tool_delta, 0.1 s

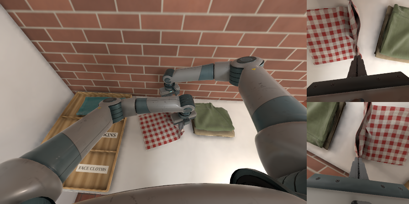R 120 663 529, 10 99 3, -95 11 -29, 3. L 177 657 324, 10 99 3, 95 -11 29, 3. Base. Head -7 51. Camera 1575, 0 78 63, 100 0 0

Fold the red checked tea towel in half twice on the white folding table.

R501535475502501500503 L500462474498499501497 B500500500
